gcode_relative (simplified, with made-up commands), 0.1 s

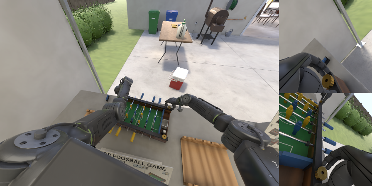R 607 -47 102, 0 -2 -100, 43 90 -2, 38, tips 13 14 104, 20 64 105, 5 64 105, -9 34 55, -18 33 49. L 591 403 104, 0 0 -100, 4 -100 0, 38, tips 12 -14 105, 20 -64 105, 6 -65 105, -8 -33 55, -18 -33 49. Base. Camera 129 28 747, 62 24 -75, 36 -93 0

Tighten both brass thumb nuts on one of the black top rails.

T1 G91 G1 X-0.3 Y0.8 Z-0.1 A0.0 B0.2 C0.4 S38.0
T2 G91 G1 X0.0 Y0.0 Z0.0 A0.0 B0.0 C0.0 S38.1
